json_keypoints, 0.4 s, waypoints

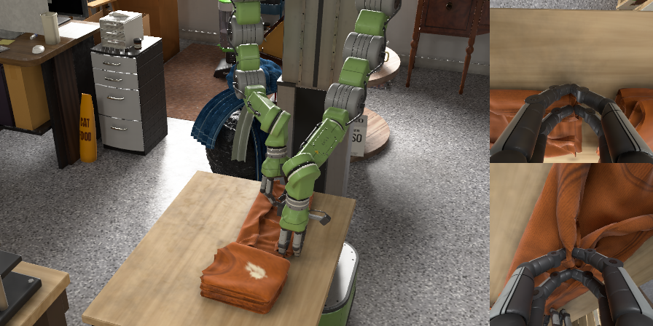R 402 14 34, 16 13 -98, -61 79 0, 0, tips 18 -9 144, 18 7 143, -18 5 142, -18 -5 143. L 594 104 24, 0 -5 -100, 100 0 0, 0, tips 19 3 147, 18 -6 148, -18 -4 145, -18 11 147. Base. Camera 1822 387 1024, -82 -28 -50, -33 94 1
{"right": {"points": [382.4, -1.2, 151.6, 407.8, 6.5, 34.1, 395.5, 22.4, 34.2], "thumb": [18.4, -9.5, 144.0], "index": [18.4, 6.5, 142.8], "middle": [-18.4, 4.6, 142.5], "ring": [-18.4, -5.2, 142.7]}, "left": {"points": [593.6, 109.9, 143.7, 604.0, 103.6, 23.9, 584.0, 103.7, 23.8], "thumb": [18.9, 2.9, 147.2], "index": [18.4, -6.2, 147.5], "middle": [-18.4, -3.6, 145.1], "ring": [-18.4, 11.2, 146.7]}, "base": [0.0, 0.0, 0.000]}

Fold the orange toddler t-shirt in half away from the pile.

{"right": {"points": [378.3, 3.4, 148.4, 403.7, 11.1, 31.0, 391.4, 26.9, 31.1], "thumb": [18.4, 0.5, 139.5], "index": [18.4, -7.2, 136.2], "middle": [-18.4, -7.3, 136.7], "ring": [-18.4, 6.7, 136.9]}, "left": {"points": [593.7, 109.8, 143.6, 604.0, 103.5, 23.8, 584.0, 103.6, 23.7], "thumb": [18.8, -25.9, 128.0], "index": [18.4, 33.6, 118.9], "middle": [-18.4, 30.6, 121.0], "ring": [-18.4, -26.9, 121.6]}}
